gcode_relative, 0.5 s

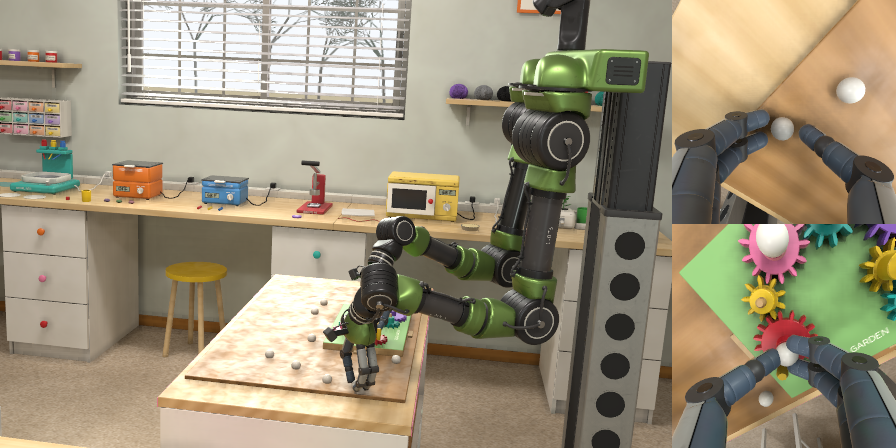R 436 61 827, 0 0 -100, -50 -87 0, 4, tips 0 -11 143, 12 11 145, -12 10 145. L 441 311 788, 0 0 -100, 62 -79 0, 27, tips 0 23 146, 12 -22 147, -12 -22 147. Base. Camera 255 1837 1434, 16 -97 -20, -98 -17 4

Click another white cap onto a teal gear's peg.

T1 G91 G1 X-0.3 Y0.4 Z6.4 A0.0 B0.0 C0.0 S0.0
T1 M100 (index) 0.0 -2.0 -0.5
